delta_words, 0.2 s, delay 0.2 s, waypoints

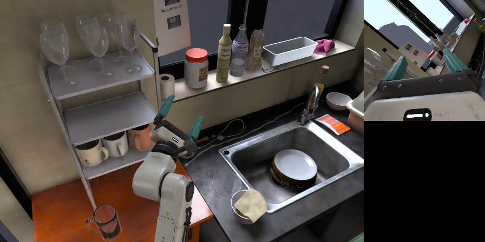R 3 456 586, 35 -26 90, 76 64 -11, 94. Camera 948, -1 64 76, 100 1 0

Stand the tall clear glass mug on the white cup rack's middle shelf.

R left 49 down 39 near 10 tipaway 9 ccw 9 tipright 13
